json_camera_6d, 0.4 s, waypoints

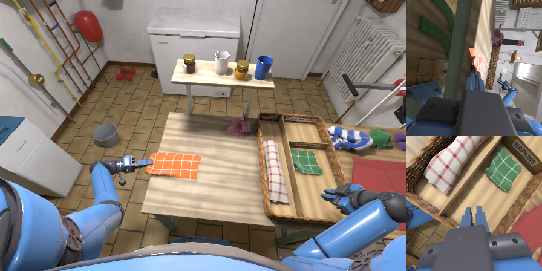R 475 229 677, -11 20 97, 72 -66 21, 12. L -267 136 890, 90 -5 43, 35 -52 -78, 2. Base. Head 6 54. Camera 817, 0 -58 -81
{"right": {"position": [0.475, 0.229, 0.677], "rotation": [-0.681, -0.728, 0.073, 0.724, -0.656, 0.211], "gripper": 0.012}, "left": {"position": [-0.267, 0.136, 0.890], "rotation": [-0.264, -0.854, 0.449, 0.345, -0.518, -0.783], "gripper": 0.002}, "base": [0.000, 0.000, 0.000], "head": [0.100, 0.946]}

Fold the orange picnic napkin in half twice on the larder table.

{"right": {"position": [0.475, 0.229, 0.676], "rotation": [-0.686, -0.724, 0.073, 0.720, -0.662, 0.211], "gripper": 0.012}, "left": {"position": [-0.259, 0.121, 0.869], "rotation": [-0.236, -0.879, 0.415, 0.469, -0.477, -0.743], "gripper": 0.003}, "base": [0.000, 0.000, 0.000], "head": [0.100, 0.946]}
